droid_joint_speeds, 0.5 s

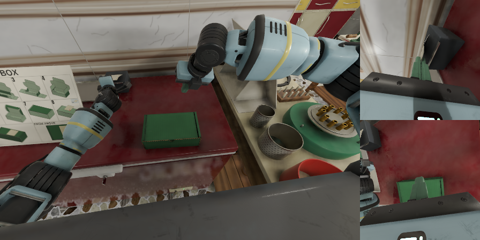R joints 117 33 -91 101 76 -70 73, 571 -85 190, 39 23 -89, 2 -97 -24, 0. L joints 69 17 -40 65 -29 -42 -23, 786 254 112, 96 21 -18, -18 1 -98, 0. Torso joints 438. Base. Head -8 52. Camera 170 -11 521, 61 -9 -79, -14 -99 0

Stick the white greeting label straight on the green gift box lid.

[0.00, 0.00, 0.00, 0.00, 0.00, 0.00, 0.00, 1.00, -0.06, -0.06, 0.02, 0.10, -0.22, -0.05, 0.13, 1.00, 0.000, 0.000, 0.000, 0.000, 0.00, 0.00]
